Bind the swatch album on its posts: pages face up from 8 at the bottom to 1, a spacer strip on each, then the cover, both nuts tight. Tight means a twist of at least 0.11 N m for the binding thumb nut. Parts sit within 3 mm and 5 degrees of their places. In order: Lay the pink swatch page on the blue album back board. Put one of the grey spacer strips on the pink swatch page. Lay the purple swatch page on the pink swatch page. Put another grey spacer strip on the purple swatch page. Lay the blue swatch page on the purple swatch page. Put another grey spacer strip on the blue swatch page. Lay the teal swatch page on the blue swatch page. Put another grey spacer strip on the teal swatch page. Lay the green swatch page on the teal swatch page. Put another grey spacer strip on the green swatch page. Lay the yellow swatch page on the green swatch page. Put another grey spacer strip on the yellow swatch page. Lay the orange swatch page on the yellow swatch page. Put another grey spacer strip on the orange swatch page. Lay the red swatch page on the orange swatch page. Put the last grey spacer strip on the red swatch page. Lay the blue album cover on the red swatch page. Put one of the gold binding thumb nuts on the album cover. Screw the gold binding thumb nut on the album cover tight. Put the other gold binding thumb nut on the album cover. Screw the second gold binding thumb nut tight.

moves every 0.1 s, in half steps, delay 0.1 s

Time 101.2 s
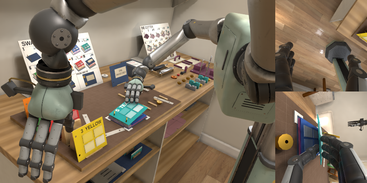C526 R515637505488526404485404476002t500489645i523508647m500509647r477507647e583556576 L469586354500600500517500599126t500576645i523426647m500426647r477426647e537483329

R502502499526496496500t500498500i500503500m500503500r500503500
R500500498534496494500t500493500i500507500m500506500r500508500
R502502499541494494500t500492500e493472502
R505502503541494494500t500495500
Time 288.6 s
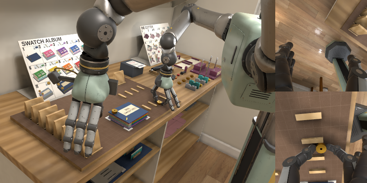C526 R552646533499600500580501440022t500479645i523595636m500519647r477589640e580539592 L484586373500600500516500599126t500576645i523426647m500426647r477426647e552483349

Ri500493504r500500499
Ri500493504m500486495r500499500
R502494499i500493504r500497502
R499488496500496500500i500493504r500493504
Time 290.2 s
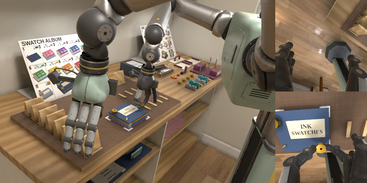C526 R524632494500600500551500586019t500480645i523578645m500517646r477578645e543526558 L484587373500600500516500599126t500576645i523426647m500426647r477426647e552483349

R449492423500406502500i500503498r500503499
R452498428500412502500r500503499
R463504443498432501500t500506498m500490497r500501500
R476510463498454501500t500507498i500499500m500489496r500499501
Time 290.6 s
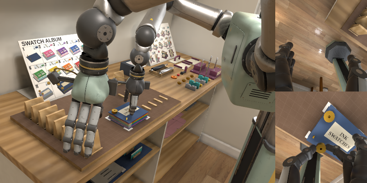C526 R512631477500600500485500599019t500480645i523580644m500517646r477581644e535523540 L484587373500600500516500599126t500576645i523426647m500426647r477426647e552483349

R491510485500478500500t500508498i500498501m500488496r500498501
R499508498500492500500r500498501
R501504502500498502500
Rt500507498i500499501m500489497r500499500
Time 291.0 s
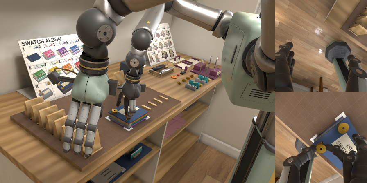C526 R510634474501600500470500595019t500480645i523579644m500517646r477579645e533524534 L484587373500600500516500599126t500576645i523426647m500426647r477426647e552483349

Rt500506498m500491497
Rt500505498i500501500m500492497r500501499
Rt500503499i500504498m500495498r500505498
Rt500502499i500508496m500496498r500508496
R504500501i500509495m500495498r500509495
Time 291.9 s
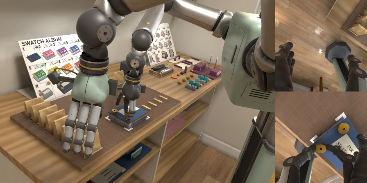C526 R510634474500600500470500595020t500480645i523588640m500517646r477588640e533524534 L484587373500600500516500599126t500576645i523426647m500426647r477426647e552483349

R502504500t500506498m500490497
R503506503t500504499i500496502m500494498r500496502
Rt500502500i500499501m500497499r500499500
Rt500500501i500503499m500500501r500503498
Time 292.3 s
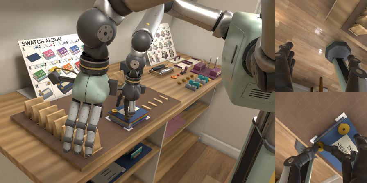C526 R510635474500600500470500595009t500484643i523582643m500511644r477581644e533525534 L484587373500600500516500599126t500576645i523426647m500426647r477426647e552483349

Rt500499501i500507496m500501502r500507496
R502502500i500508495m500502501r500509495
Rt500499500i500509495r500509495
Rt500499500i500508495m500501500r500508495
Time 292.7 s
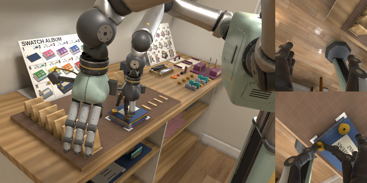C526 R510635473500600500470500595014t500483644i523586641m500515646r477586641e533525534 L484587373500600500516500599126t500576645i523426647m500426647r477426647e552483349

Ri500506496r500507495
Rt500501500i500506495m500498500
Rt500504499i500505496m500494498r500501499
Rt500507498i500502498m500489496r500496503
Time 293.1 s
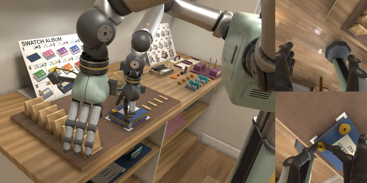C526 R510635473500600500470500595018t500481644i523593637m500517646r477595635e533525533 L484587373500600500516500599126t500576645i523426647m500426647r477426647e552483349

Ri500498501r500494504
Ri500497502m500491498r500493504
Rt500501500i500499501m500496500r500493504
Ri500502499m500497501r500495503
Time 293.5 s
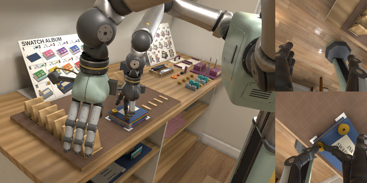C526 R510635474500600500470500595008t500486643i523589640m500512644r477590638e533525534 L484586373500600500516500599126t500576645i523426647m500426647r477426647e552483349

Rt500499501i500504497m500498500r500498502
Rt500498501i500505496m500501500r500501500
Rt500498501i500506496m500501500r500504498
Ri500507495m500500501r500506496
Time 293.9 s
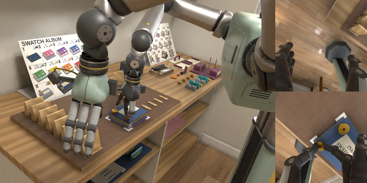C526 R510635473500600500470500595011t500485643i523590640m500513645r477586641e533525533 L484587373500600500516500599126t500576645i523426647m500426647r477426647e552483349

Rt500499501i500508494m500500501r500507496
R501500502t500501500m500497500r500505496
R501498502t500501500m500498499r500502498
R501500504t500501500r500501499
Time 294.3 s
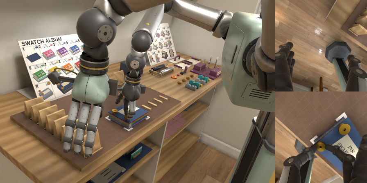C526 R510635473500600500470500595017t500482645i523597634m500517646r477594636e533525533 L484587373500600500516500599126t500576645i523426647m500426647r477426647e552483349

Ri500501499m500499500r500502498
R501504502i500501499r500503498
Rt500502500m500497500r500501499
Ri500501499m500497500r500500501
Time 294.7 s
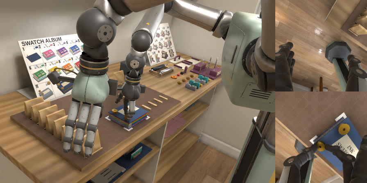C526 R510635474500600500470500595017t500482645i523597634m500516646r477595635e533525534 L484586373500600500516500599126t500576645i523426647m500426647r477426647e552483349

Rt500501500m500498500r500499501
Rm500499500
Ri500503497r500502498
Ri500504496r500506495
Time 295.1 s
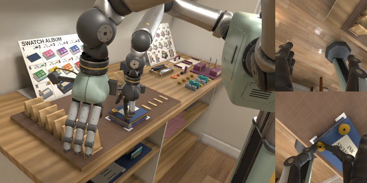C526 R510635474500600500470500595017t500482645i523595635m500516646r477594637e533525534 L484587373500600500516500599126t500576645i523426647m500426647r477426647e552483349

Rm500499500
Ri500505496
Ri500506495m500499500r500505496
hold
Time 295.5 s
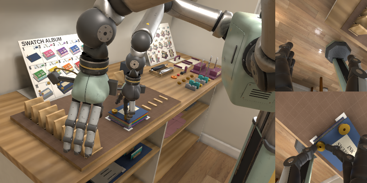C526 R510635474500600500470500595017t500481645i523595635m500516646r477596635e533525534 L484587373500600500516500599126t500576645i523426647m500426647r477426647e552483349

Rt500501500m500499500
R502508500t500499500i500504497m500501500r500503497
R502512500r500503498
R504510501i500504497m500501500r500503497
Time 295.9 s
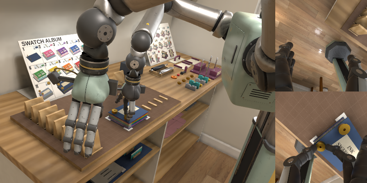C526 R510635474500600500470500595019t500481645i523599632m500518646r477600632e533525533 L484586373500600500516500599126t500576645i523426647m500426647r477426647e552483349

R502502500500510500500
R502498500500550500500
R502498500500588500500
R504498501500602500500m500498500
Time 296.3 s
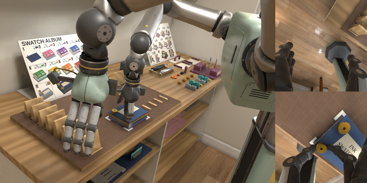C526 R510637474500600500487500599022t500480645i523602630m500520647r477602629e532527534 L484587373500600500517500599126t500576645i523426647m500426647r477426647e552483349

R504498501500608500500i500502498e499522506
R502498500500608500500
R500498500500606500500m500497499
R502500500500608500500e499514504
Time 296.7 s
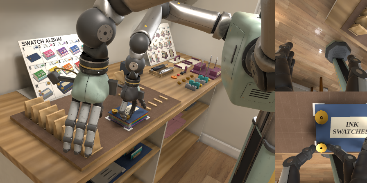C526 R510637474500600500561500579022t500479645i523601631m500520647r477603629e532532536 L484586373500600500516500599126t500576645i523426647m500426647r477426647e552483349

R501500502500606502500m500497499e500502500
R501498502502610500500e499502496
R501498502500608500500e499496494
R501498502500608500500m500497499
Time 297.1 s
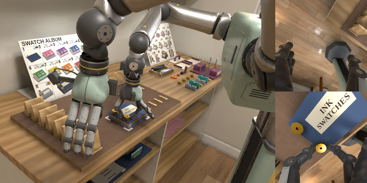C526 R510637474500600500600500509023t500479645i523601631m500519647r477603629e532534536 L484587373500600500516500599126t500576645i523426647m500426647r477426647e552483349

R503498503500606500500e499500496
R503500503500606500500m500496499
R504498501500608500500t500502499e499498496
R504498501500606500500e500494500
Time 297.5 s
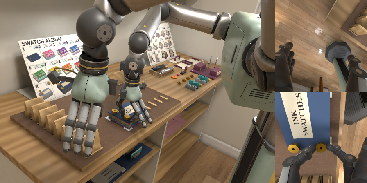C526 R510637474500600500575500433023t500479645i523601631m500519647r477603629e532535537 L484586373500600500516500599126t500576645i523426647m500426647r477426647e552483349

R504498501500608500500t500503499e500498500
R504498501500608500500e500502502
R504498501500608500500t500504499e500508502
R502498500500608500500e500504502
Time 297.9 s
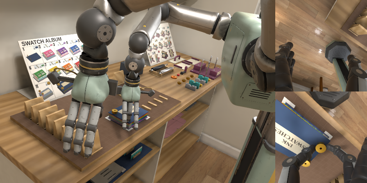C526 R510637473500600500503500400023t500478645i523601631m500519647r477603629e532534536 L484586373500600500516500599126t500576645i523426647m500426647r477426647e552483349

R501500502500608500500e500500500
R500498502500606502500e500500500
R501498502500606500500t500501499m500500499e500498500
R501500502500608500500t500498500m500503500
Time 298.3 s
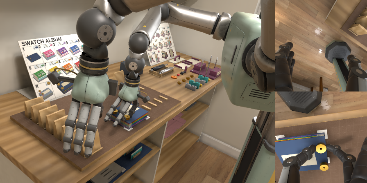C526 R510637473500600500429500429021t500479645i523601631m500518647r477603629e532534537 L484587373500600500516500599126t500576645i523426647m500426647r477426647e552483349

R504500501500586500500t500497500
R504498501500506500500t500497500m500503500e499500496
R502498500500428500500e499476489
R502498500500396502500t500498500m500502500
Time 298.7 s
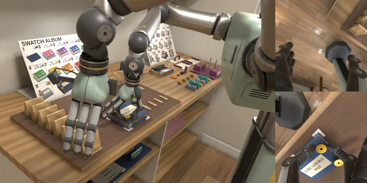C526 R510637473501600500404501471026t500477645i523601631m500521647r477603629e532536537 L484587373500600500516500599126t500576645i523426647m500426647r477426647e552483349

R502498500500392500500
R501498502500390500500e499472485
R501498502500392500500
R503498503500392500500
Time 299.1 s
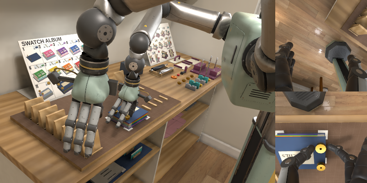C526 R510637473500600500455500410030t500475645i523601631m500523647r477603629e532530535 L484586373500600500516500599126t500576645i523426647m500426647r477426647e552483349

R503498503500390500500e501472486
R502498500500392500500
R502500499500390500500e501470478
R502500500498394500500
